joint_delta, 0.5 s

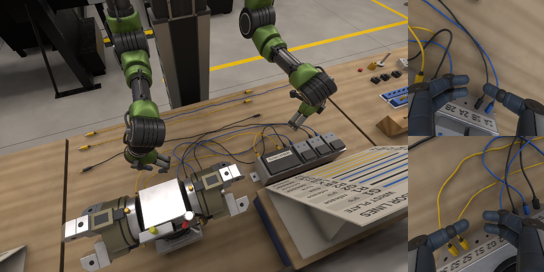R joints 4 -1 92 -28 -101 -76, 444 -273 74, 5 18 -98, 36 91 19, 21, tips 0 -20 129, 12 19 131, -12 19 131. L joints 3 3 87 -37 -102 -77, 451 299 73, -2 -3 -100, -35 94 -3, 22, tips 0 20 129, 12 -19 131, -12 -19 131. Torso joints 818. Base. Camera 757 -206 691, -52 18 -84, 35 94 -1

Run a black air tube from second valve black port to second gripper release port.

R714458541521460601501t500499500i500500500m500500500 L481390624645389812501t500501500i500500500m500499500
